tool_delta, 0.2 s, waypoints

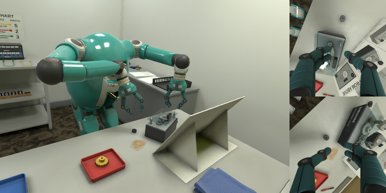R -12 388 814, 44 90 -6, 90 -44 3, 34, tips 0 -26 145, 12 25 147, -12 25 147. L 192 364 865, -2 100 1, 94 2 -33, 32, tips 0 26 146, 12 -24 147, -12 -24 146. Base. Camera 519, 3 35 93, 100 -9 0

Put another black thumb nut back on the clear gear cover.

R501497506508501500499t500500500i500500500m500500500 L550508505500500485501t500500500i500500500m500499500 B500500500
